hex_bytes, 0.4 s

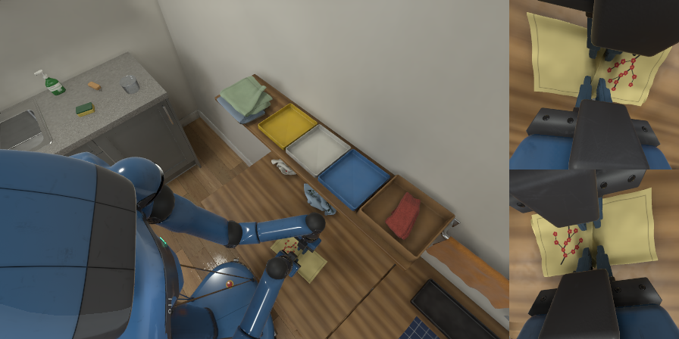R 67 1119 249, 31 89 32, 72 0 -69, 14. L 112 1121 294, -15 98 -16, -72 1 69, 14. Base. Camera 1138, -7 84 54, 100 9 0

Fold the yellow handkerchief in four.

8008007FF80D7F2806F4B8098038017F080D7FDEA7800800800
